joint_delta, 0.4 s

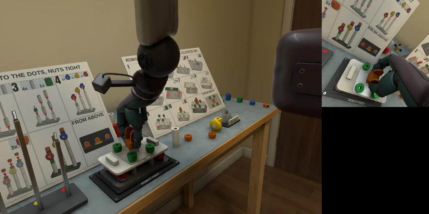R joints -41 55 -17 121 24 -25 18, 462 134 88, 0 0 -100, 99 -14 0, 26, tips 14 26 124, 23 67 125, 6 68 125, -10 40 60, -21 40 54. Torso joints 866. Base. Camera 52 398 329, 71 -63 -31, -68 -73 -6

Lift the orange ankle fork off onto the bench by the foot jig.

R457501470493576537500485t504529490i498485495m499487495r500501497l500501498 B500500500
